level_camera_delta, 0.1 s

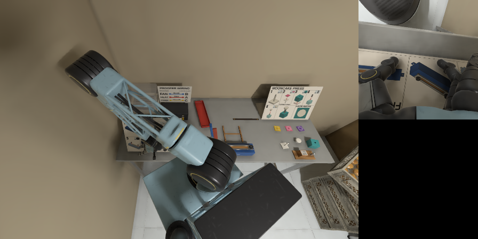R -172 1046 397, -1 99 11, -100 0 -6, 99, tips 0 -63 176, 30 124 157, 0 60 178, -30 118 163. Base. Head -32 57. Camera 1097, 0 84 54, 100 0 0

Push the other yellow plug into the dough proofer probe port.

R500501506500500500501t500500500i500500500m500500500r500508493 B500500500
